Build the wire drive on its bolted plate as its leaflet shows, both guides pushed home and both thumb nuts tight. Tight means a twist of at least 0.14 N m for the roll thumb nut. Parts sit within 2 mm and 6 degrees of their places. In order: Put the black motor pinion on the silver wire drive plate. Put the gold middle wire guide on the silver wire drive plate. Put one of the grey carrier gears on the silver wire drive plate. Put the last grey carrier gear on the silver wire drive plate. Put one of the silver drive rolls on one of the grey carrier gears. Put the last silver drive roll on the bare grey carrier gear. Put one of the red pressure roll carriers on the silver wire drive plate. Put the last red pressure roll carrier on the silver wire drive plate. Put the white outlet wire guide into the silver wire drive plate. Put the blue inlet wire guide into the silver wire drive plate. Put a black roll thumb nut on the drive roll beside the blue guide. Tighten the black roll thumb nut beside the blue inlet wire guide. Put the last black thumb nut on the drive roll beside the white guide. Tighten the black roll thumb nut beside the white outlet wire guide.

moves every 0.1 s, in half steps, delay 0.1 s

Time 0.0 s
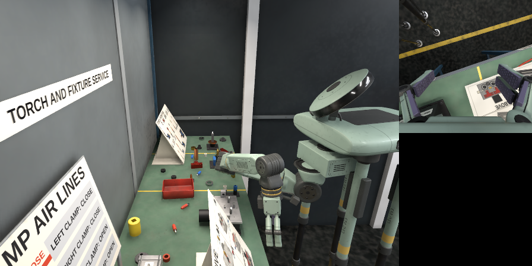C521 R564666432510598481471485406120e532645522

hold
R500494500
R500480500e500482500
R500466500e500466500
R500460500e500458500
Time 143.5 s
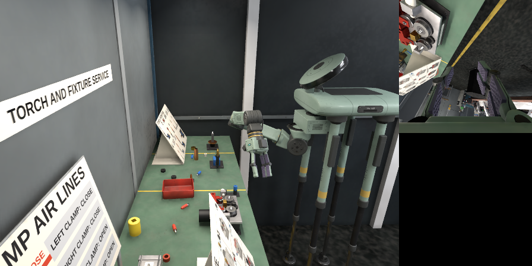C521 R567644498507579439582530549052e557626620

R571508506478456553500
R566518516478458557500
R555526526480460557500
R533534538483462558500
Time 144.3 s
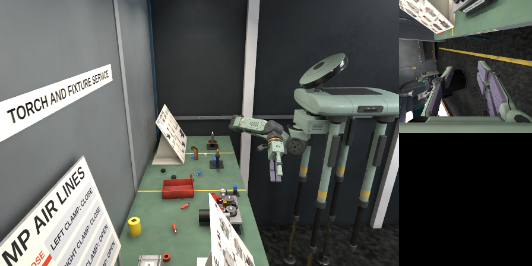C521 R585653509490557418489581558052e561640642

R436512540490472568500
R434508538490474570500
R434506534492476569500
R433504532492480569500
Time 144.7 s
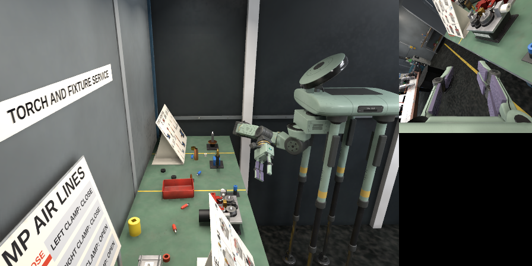C521 R572656518483543411440567544052e570654659

R431504532492482571500
R431504532494484573500e550520545
R429506530496488571500e545504541
R431512530496492555500
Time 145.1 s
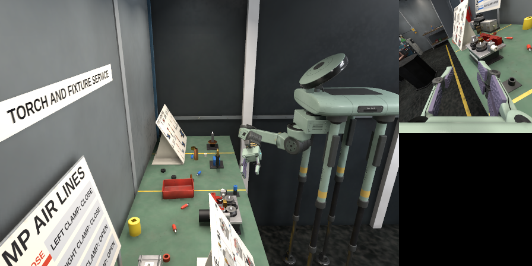C521 R557657525477527407409527530052e581662669

R437518528498496534500
R458528517500498516500
R483534506501500506500
R498524500
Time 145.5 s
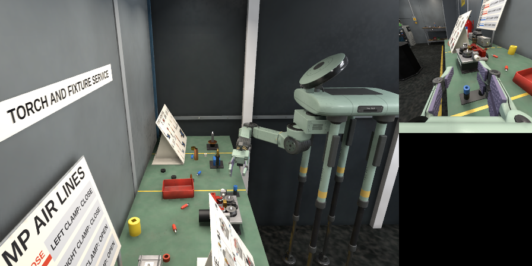C521 R545661530474519405403500526052e587661674

hold
hold
hold
hold
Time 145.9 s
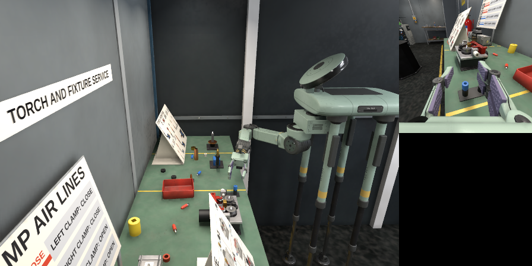C521 R544664531474519405404500526052e587664674

R499514494500500500490
R497528490
R497534490
R498534496500500498500
